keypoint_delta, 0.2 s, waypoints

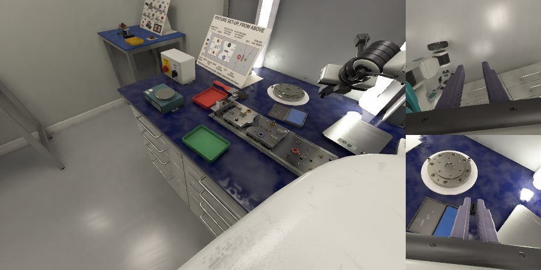R 465 339 563, 26 71 65, 93 0 -37, 12. L -355 303 16, 0 100 0, -54 0 84, 35. Base. Head -34 46. Camera 483, 0 72 70, 100 0 0

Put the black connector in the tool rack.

R469501506481499501475499511 L500500500 B500500500
